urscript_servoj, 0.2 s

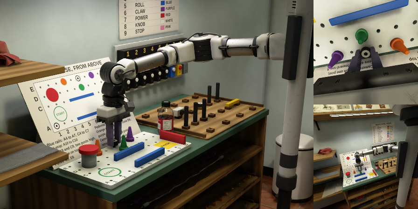R joints -23 84 -96 78 -94 82 -104, 517 530 38, 0 0 -100, -44 90 0, 24. Torso joints 648. Base. Camera -830 1109 568, 85 -46 -27, -48 -88 1
servoj([-0.4025, 1.4734, -1.6816, 1.3602, -1.6392, 1.4387, -1.8196])
rq_move(198)
set_torso([0.648])
set_base([0.000, 0.000, 0.0000])

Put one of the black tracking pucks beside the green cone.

servoj([-0.4026, 1.4655, -1.6884, 1.3593, -1.6461, 1.4304, -1.8188])
rq_move(255)
